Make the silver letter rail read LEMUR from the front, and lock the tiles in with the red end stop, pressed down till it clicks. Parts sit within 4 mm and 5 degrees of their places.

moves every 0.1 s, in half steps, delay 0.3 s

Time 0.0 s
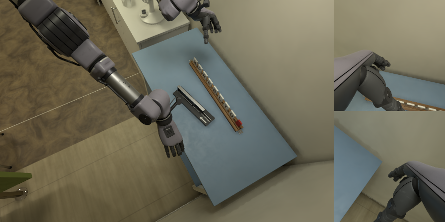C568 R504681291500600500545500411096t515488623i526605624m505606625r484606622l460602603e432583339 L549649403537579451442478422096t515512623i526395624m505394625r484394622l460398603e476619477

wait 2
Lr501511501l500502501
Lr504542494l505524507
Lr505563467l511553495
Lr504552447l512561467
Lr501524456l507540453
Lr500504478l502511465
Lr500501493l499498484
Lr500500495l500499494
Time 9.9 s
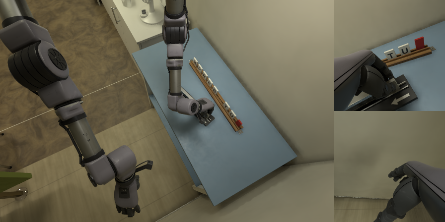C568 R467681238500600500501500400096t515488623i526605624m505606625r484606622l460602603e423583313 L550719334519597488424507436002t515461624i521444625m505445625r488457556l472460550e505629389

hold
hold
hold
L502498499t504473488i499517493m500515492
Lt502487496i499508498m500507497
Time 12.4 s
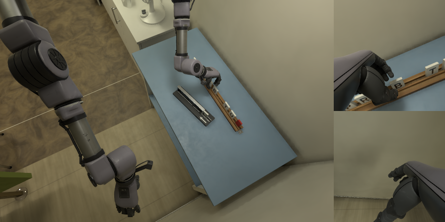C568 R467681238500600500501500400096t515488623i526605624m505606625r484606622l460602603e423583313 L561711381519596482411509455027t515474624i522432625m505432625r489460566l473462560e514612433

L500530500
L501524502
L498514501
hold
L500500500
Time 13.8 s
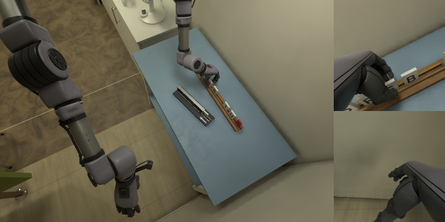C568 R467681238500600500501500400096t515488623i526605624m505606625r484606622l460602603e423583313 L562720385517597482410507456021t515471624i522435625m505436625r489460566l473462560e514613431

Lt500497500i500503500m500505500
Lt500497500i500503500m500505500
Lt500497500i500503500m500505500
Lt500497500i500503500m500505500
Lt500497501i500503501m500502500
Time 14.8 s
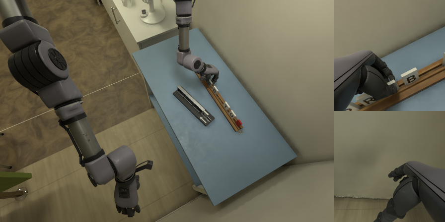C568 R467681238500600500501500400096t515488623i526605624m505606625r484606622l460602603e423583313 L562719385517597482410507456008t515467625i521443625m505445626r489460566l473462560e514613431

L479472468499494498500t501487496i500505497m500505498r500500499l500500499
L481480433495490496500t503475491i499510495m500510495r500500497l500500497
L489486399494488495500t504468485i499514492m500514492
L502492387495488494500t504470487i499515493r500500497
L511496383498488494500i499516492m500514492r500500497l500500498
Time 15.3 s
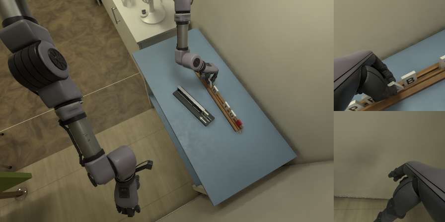C568 R467682238500600500501500400096t515488623i526605624m505606625r484606622l460602603e423583313 L558712377519596481412508453003t515465624i521447625m505446625r489460565l473462559e512614431

L516496382499488496500l500500498
L516494382502488499500r500500497l500500498
L513496382503486500500r500499497l500500498
L501502393504486505500
L487510408503488508500r500499498l500499498
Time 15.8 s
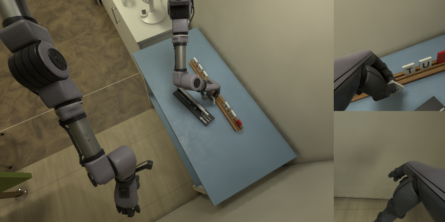C568 R467681238500600500501500400096t515488623i526605624m505606625r484606622l460602603e423583313 L561711349525595481418510444002t515463624i521446625m505447624r489460561l473462555e511625406

L480516443503490508500
L481518477504494505500r500499498l500499498
L486516498
hold
L498502501498500501500i499516493r500499499l500499499
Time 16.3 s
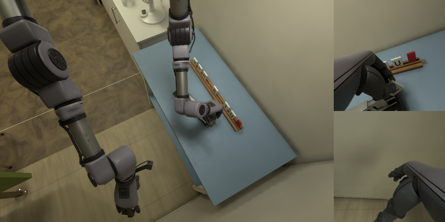C568 R467681238500600500501500400096t515488623i526605624m505606625r484606622l460602603e423583313 L558714325522597487425508435002t515463624i521446625m505447624r488458557l473461552e510629383

hold
hold
L503500498505500504500
L506500495513500515500
L509498491520500520500
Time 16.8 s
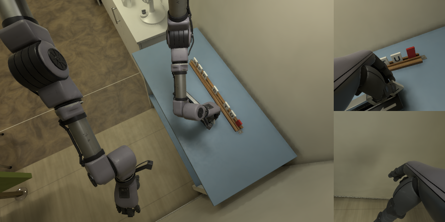C568 R467681238500600500501500400096t515488623i526605624m505606625r484606622l460602603e423583313 L557715326521597487425507435002t515463624i521446625m505447624r488457555l472460551e509629382

L509500491521500522500
L507502492521500522500
L508500494523500521500
L505502496517498517500
L500506500509498509500
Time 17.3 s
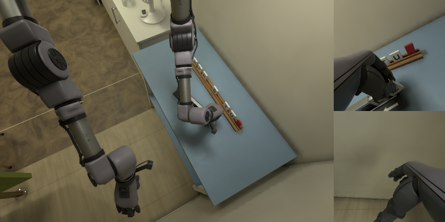C568 R467681238500600500501500400096t515488623i526605624m505606625r484606622l460602603e423583313 L559715325504600503423505436002t515463624i521446625m505447624r488457555l472460551e514628374

L496510505
L494510505
L495506504
L495504506
L491502509
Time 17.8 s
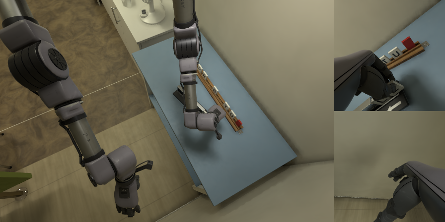C568 R467681238500600500501500400096t515488623i526605624m505606625r484606622l460602603e423583313 L558717325496599511424504436002t515463624i521446625m505447624r488457555l472460551e515627368

L491500509
L491500509
L491502509
L491502509
L493500508
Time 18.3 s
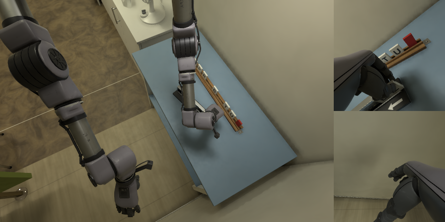C568 R467681238500600500501500400096t515488623i526605624m505606625r484606622l460602603e423583313 L557717327497599511424505436002t515463624i521446625m505447624r488457555l472460551e514627371

L493500508
L491502509
L491502509
L493502508
L493502508
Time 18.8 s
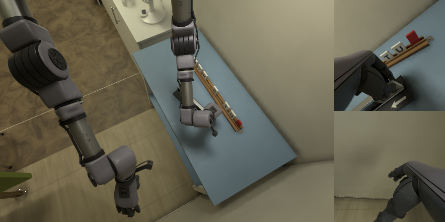C568 R467681238500600500501500400096t515488623i526605624m505606625r484606622l460602603e423583313 L555718329497599511424505436002t515463624i521446625m505447624r488457555l472460551e513628373

L493502510
L493500510
L491500509
L493500508
L493500508
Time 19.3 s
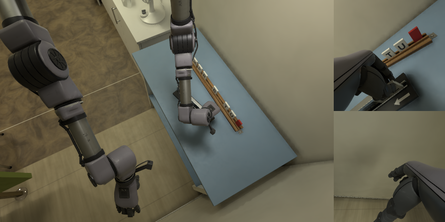C568 R467681238500600500501500400096t515488623i526605624m505606625r484606622l460602603e423583313 L553718332497599511424504436002t515463624i521446625m505447624r488457555l472460551e512628376

L491500509
L491500509
L495502506t503472487m500515491l500499500
hold
hold
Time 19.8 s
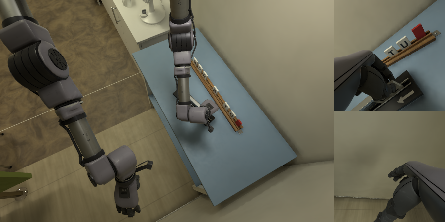C568 R467681238500600500501500400096t515488623i526605624m505606625r484606622l460602603e423583313 L551718334497599511424505436002t515463624i521446625m505446624r488457555l472460551e511629379

Lt502484494i499509496m500509496
L500500497t500498500i500501500m500501500l500501500
Lt500501500i500499500m500499500
hold
Lt500500499i500499499m500499499
Lt500500499i500499500
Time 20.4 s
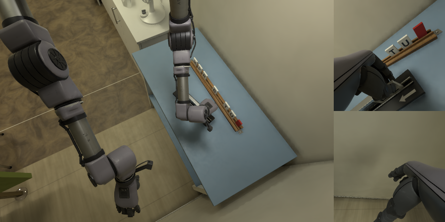C568 R467681238500600500501500400096t515488623i526605624m505606625r484606622l460602603e423583313 L550718334497599511424504436004t515465624i521445625m505446625r488457555l472460551e511629379

Lt500504500i500495500m500496500
L502496499t500509500i501490500m500489500r500502504l500501504
L503486498t500510501i501489500m500488501r500501505
L505476496t500506501m500492501r500500507l500501505
L505466504503502500500t500501501r500501506l500501505
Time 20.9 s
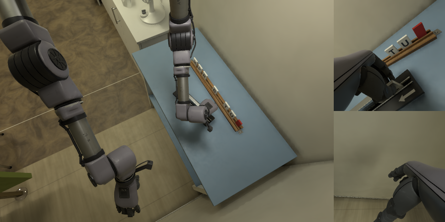C568 R467681238500600500501500400096t515488623i526605624m505606625r484606622l460602603e423583313 L550718334496599511424504436014t515469624i522440625m505440624r488458556l472461552e511629379

L503458520507504500500r500501505
L501462559512506499500r500502503
L497474594514510499500l500500501
L493488616516512501500l500500501
L489500621513510501500
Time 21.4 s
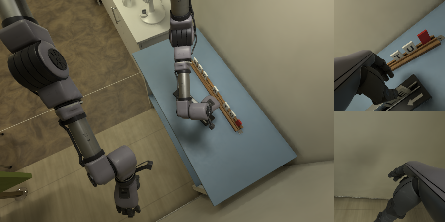C568 R467681238500600500501500400096t515488623i526605624m505606625r484606622l460602603e423583313 L551708342497599517421508439027t515474625i522432625m505432625r489460565l473462559e512628388

L489506624510510500500
L487508621508510501500
L488508623507510502500
L489508621504510502500
L490506619501510502500
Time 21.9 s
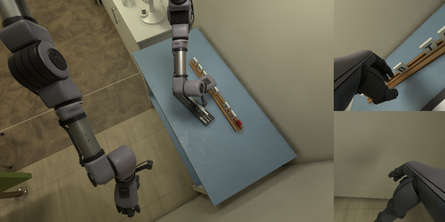C568 R467681238500600500501500400096t515488623i526605624m505606625r484606622l460602603e423583313 L548708376499596527415513448027t515474625i522432625m505432625r489460566l473462559e510623414

L488508623500510503500
L488512623499508506500
L489514617498508507500
L489516600495508506500
L489522577495506506500
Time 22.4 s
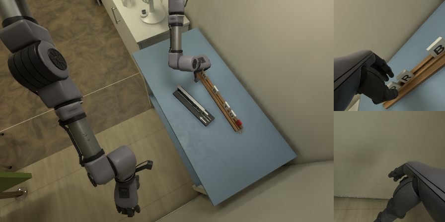C568 R467681238500600500501500400096t515488623i526605624m505606625r484606622l460602603e423583313 L545710406498596528411511456027t515474625i522432625m505432625r489460566l473462559e507610437

L492528543
L497530517
L498528501
L500522500
L499512498
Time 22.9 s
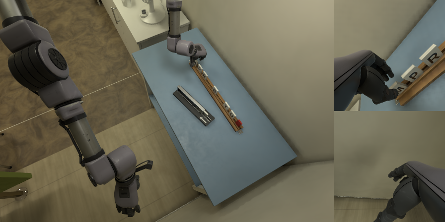C568 R467681238500600500501500400096t515488623i526605624m505606625r484606622l460602603e423583313 L543718423495597525409506459027t515474625i522432625m505432625r489460566l473462559e506604443

L500504500
hold
hold
Lt500497500i500501500m500502500
Lt500494500i500505500m500505500
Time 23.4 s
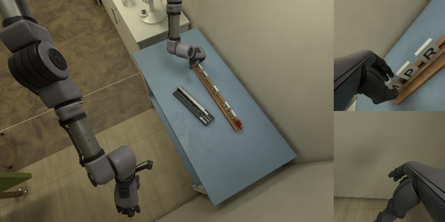C568 R467681238500600500501500400096t515488623i526605624m505606625r484606622l460602603e423583313 L543720423495597525409506459027t515474625i522432625m505432625r489460566l473462559e505606441

Lt500494500m500505500
Lt500494500i500505500m500505500
Lt500494500i500505500m500505500
Lt500495500i500505500m500505500
Lt500494500i500505500m500506500
Lt500494500i500505500m500506500
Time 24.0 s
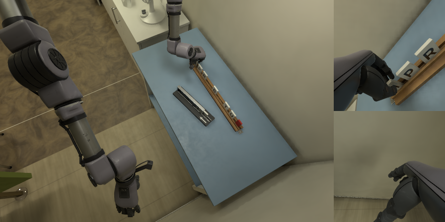C568 R467681238500600500501500400096t515488623i526605624m505606625r484606622l460602603e423583313 L543720423495597525409506459013t515466625i522438625m505439626r489460566l473462559e505606441

Lt500499500i500505500m500506500
Lt501492497i500503499m500504498
Lt503479492i499508497m500509495r500499498l500500498
Lt504467485i499513494m500513492r500500497
L500498500t505466483i499516493m500515491l500500497
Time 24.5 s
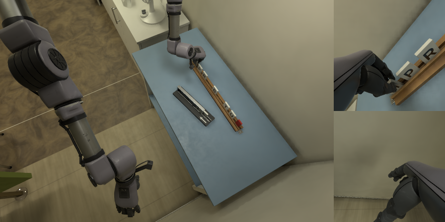C568 R467681238500600500501500400096t515488623i526605624m505606625r484606622l460602603e423583313 L543720423495597525409506459004t515463625i521443626m505445626r489460566l473462559e505606441

L500492500i499517493m500516491r500500497
L500484500r500500497l500500498
L500480500l500500498
L497478500r500500497l500500498
L489478495
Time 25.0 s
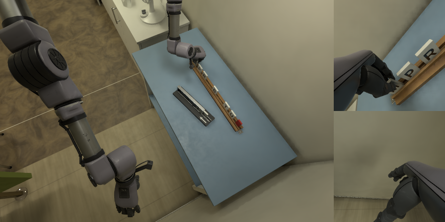C568 R467681238500600500501500400096t515488623i526605624m505606625r484606622l460602603e423583313 L543718423495597525409506459002t515461624i521443626m505444626r489460561l473462556e505605442

L481478484504498499500r500499497l500499498
L480484448505496496500
L486492409505494494500
L504502390504492492500t505468484r500499499l500499498
L524512386504492492500
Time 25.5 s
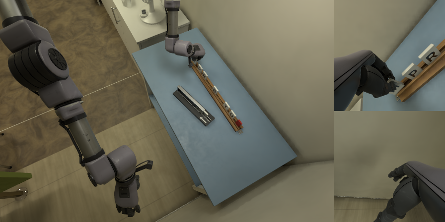C568 R467682238500600500501500400096t515488623i526605624m505606625r484606622l460602603e423583313 L539712418496596527409508458002t515461624i521443626m505444626r488459557l473461553e503605443

L535514385504492495500
L537514381502494496500i499517492r500499499l500499499
L538510383500492497500
L538504386502492499500
L541498383501492502500
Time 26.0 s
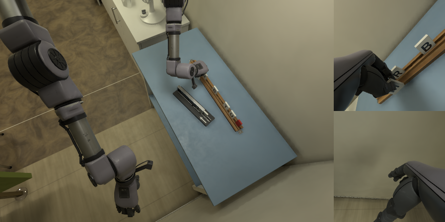C568 R467681238500600500501500400096t515488623i526605624m505606625r484606622l460602603e423583313 L546715387500595530413515452002t515461624i521443626m505444626r488458556l472460551e506620421

L541496386500492503500
L540494385497492502500
L537492384497492502500
L532490385495492504500
L525490385494492505500
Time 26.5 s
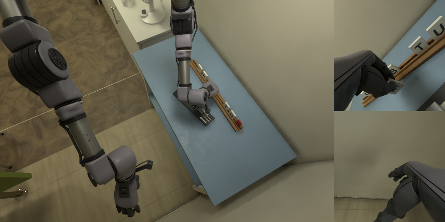C568 R467681238500600500501500400096t515488623i526605624m505606625r484606622l460602603e423583313 L556715355496596529417513445002t515461624i521443625m505444626r488457556l472460551e515628393

L505496402494492505500
L488502419494492505500
L481510454
L484512485498498501500
hold
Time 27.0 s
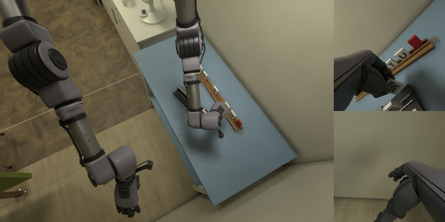C568 R467681238500600500501500400096t515488623i526605624m505606625r484606622l460602603e423583313 L560714327490597524422507438002t515461624i521443625m505444626r488457556l472460551e518626364

L497504500
hold
hold
hold
L498502501501504502500
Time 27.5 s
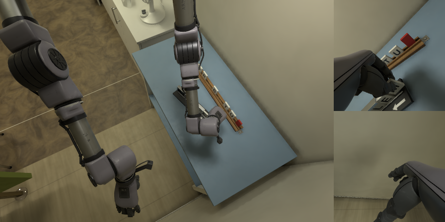C568 R467681238500600500501500400096t515488623i526605624m505606625r484606622l460602603e423583313 L558716325489597523422506438002t515461624i521443625m505444626r488457556l472460551e516625361

L498506501503506500500
L497510502503506500500
L497510502
L496508505500500500500
L495506506
L495506506
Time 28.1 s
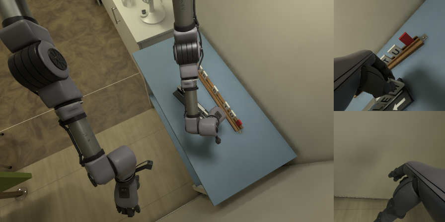C568 R467681238500600500501500400096t515488623i526605624m505606625r484606622l460602603e423583313 L557717326489596525420507441002t515461624i521443625m505444626r488457556l472460551e515625360

L493504508
L493502508
L491500509
L491500509
L493502510
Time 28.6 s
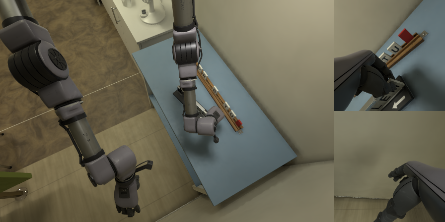C568 R467681238500600500501500400096t515488623i526605624m505606625r484606622l460602603e423583313 L556719328489596525420507440002t515461624i521443625m505444626r488457556l472460551e514625361

L493500508
L493500508
L491502509
L491504509
L493502508
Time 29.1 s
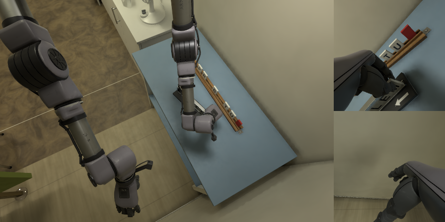C568 R467681238500600500501500400096t515488623i526605624m505606625r484606622l460602603e423583313 L554719330489596525420507440002t515461624i521443625m505444626r488457556l472460551e513626365

L493500508
L493500510
L491500509
L493500508
L493500508
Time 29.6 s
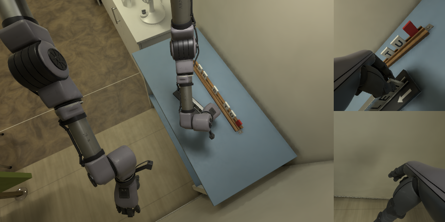C568 R467681238500600500501500400096t515488623i526605624m505606625r484606622l460602603e423583313 L551719332489596525420507441002t515461624i521443625m505444626r488457556l472460551e512627368

L491500509
L493500508
L495500504
hold
L500500500
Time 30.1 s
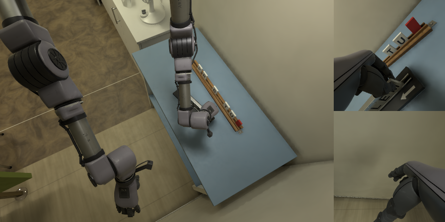C568 R467681238500600500501500400096t515488623i526605624m505606625r484606622l460602603e423583313 L550719334489596525420507441002t515461624i521443625m505444626r488457556l472460551e511628371

hold
Lt503479491i499512495m500511494
Lt501495499i500503499m500503499
L500500497t500501500i500499500m500499500
hold
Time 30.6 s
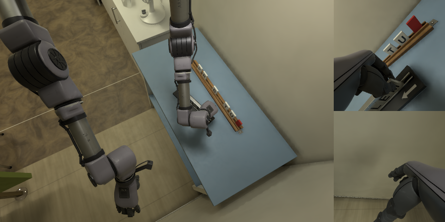C568 R467681238500600500501500400096t515488623i526605624m505606625r484606622l460602603e423583313 L549719335489596525420507441002t515461624i521443625m505444626r488457556l472460551e511628371

Li500499500m500499500
Lt500500499i500499500
Lt500503500i500496500m500497500
Lt500508499i501492499m500493499r500501504l500501503
L502496499t501511500i501490500m500489499r500501505l500501504
L503486498i501493500m500492499r500500506l500501504
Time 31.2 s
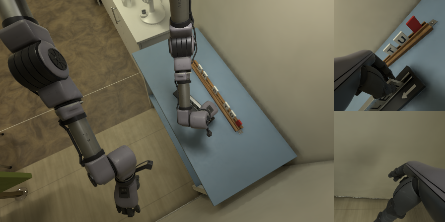C568 R467681238500600500501500400096t515488623i526605624m505606625r484606622l460602603e423583313 L549719334489596525420507440008t514464624i522440626m505442626r488457556l472460551e511628370

L508474494499500498500i500497500m500496500r500501506l500501505
L516462488498502494500
L534458485495506486500i500501500r500502504l500501504
L563466491484512472500
L588478502473516463500
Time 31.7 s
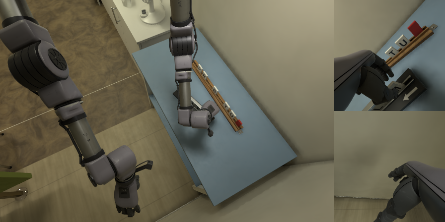C568 R467681238500600500501500400096t515488623i526605624m505606625r484606622l460602603e423583313 L552712332493597524419508441028t515474624i522431625m505432625r489459564l473462558e512628373

L598494513462518465500
L602502515457520472500
L595510515455520483500
L578518512460518492500
L551528510472514498500
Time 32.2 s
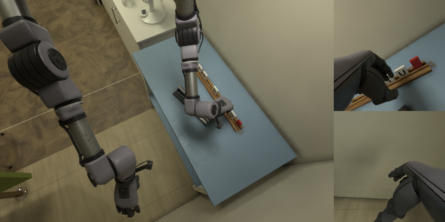C568 R467681238500600500501500400096t515488623i526605624m505606625r484606622l460602603e423583313 L575709332521598497415516449028t515475624i522432625m505432625r489460566l473462559e521627388

L526534506482508503500
L508534501
L503530500497500500500
L499524498
L498518501
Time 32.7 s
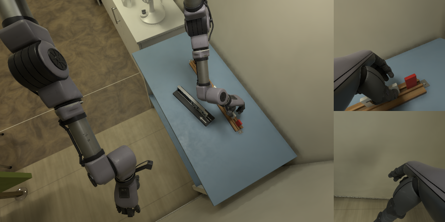C568 R467681238500600500501500400096t515488623i526605624m505606625r484606622l460602603e423583313 L588717333521594473411507456028t515475624i522432625m505432625r489460566l473462559e528625394

L500508500
hold
hold
Lt500499500
Lt500496500i500504500m500504500
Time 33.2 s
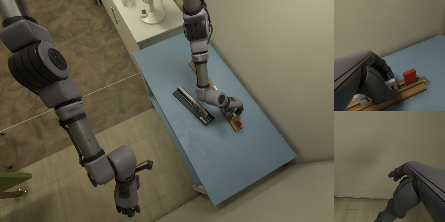C568 R467681238500600500501500400096t515488623i526605624m505606625r484606622l460602603e423583313 L588720333522594473411508455028t515475624i522432625m505432625r489460566l473462559e527625390

Lt500495500m500505500
Lt500495500i500505500m500505500
Lt500496500i500505500m500505500
Lt500496500i500505500m500505500
Lt500496500i500505500m500505500
Lt500496500i500505500m500505500
Lt500496500i500505500m500505500
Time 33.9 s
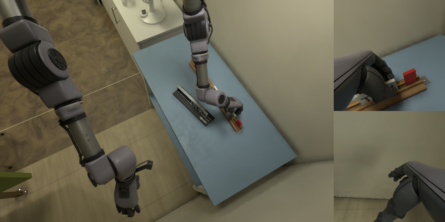C568 R467681238500600500501500400096t515488623i526605624m505606625r484606622l460602603e423583313 L588720333522594473411508455015t515468624i522438625m505438625r489460566l473462559e527625390

Lt500496500i500505500m500505500
Lt499500500m500503500
L500496500t501490497i500504498m500504498r500500499l500500499
L500488500t502478491i499509495m500509494r500500497l500500498
L500480500t504467484i499514493m500514491
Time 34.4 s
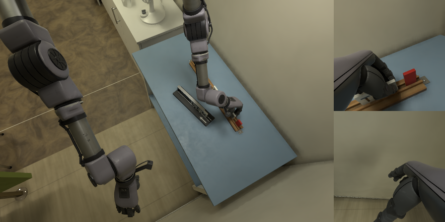C568 R467681238500600500501500400096t515488623i526605624m505606625r484606622l460602603e423583313 L588720333522594473411508455005t515465625i521445626m505445626r489460566l473462559e527625390

L500476500r500500497l500500498
L500480497i499516493m500514492r500500497l500500498
L498486497t504471486l500500498
L476484488500494500500r500500497l500500498
L446478477500486500500
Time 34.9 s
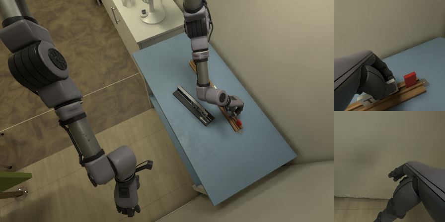C568 R467681238500600500501500400096t515488623i526605624m505606625r484606622l460602603e423583313 L588715333522594473411507455002t515462624i521445625m505445625r489460563l473462557e528624394

L416482470499480498500r500499497l500500498
L400494471499474498500
L399506477500476500500r500499498l500499498
L411514483501480502500
L439520495501486502500r500499499l500499498
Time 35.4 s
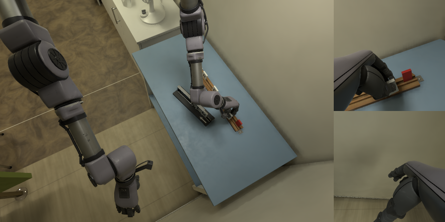C568 R467681238500600500501500400096t515488623i526605624m505606625r484606622l460602603e423583313 L571711327526593476418508443002t515462624i521445625m505445625r488459558l473462554e517627391

L467522502
L489514505
L495506504500500500500r500499499l500499499
hold
hold
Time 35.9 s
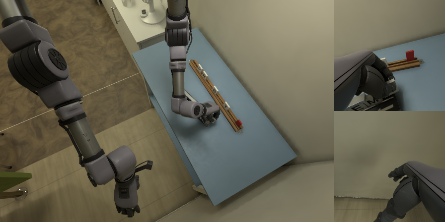C568 R467681238500600500501500400096t515488623i526605624m505606625r484606622l460602603e423583313 L557715326528594479425508435002t515462624i521445625m505445625r488458557l472461552e507629385

hold
L503500500501502502500
L504502502504504502500
L504506505
L498508504
L496508505
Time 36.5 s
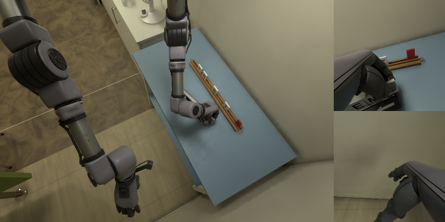C568 R467681238500600500501500400096t515488623i526605624m505606625r484606622l460602603e423583313 L557715326527594479424508435002t515462624i521445625m505445625r488457556l472460551e507629385

L494508505
L495506506
L493504508
L494502509
L493502510
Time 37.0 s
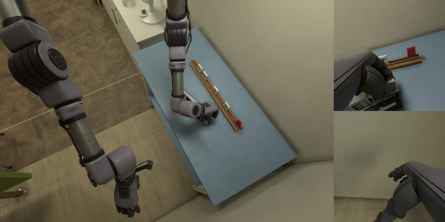C568 R467681238500600500501500400096t515488623i526605624m505606625r484606622l460602603e423583313 L556718328526594480424508436002t515462624i521445625m505445625r488457556l472460551e507629385

L493500510
L491500509
L493502508
L493502508
L491502509
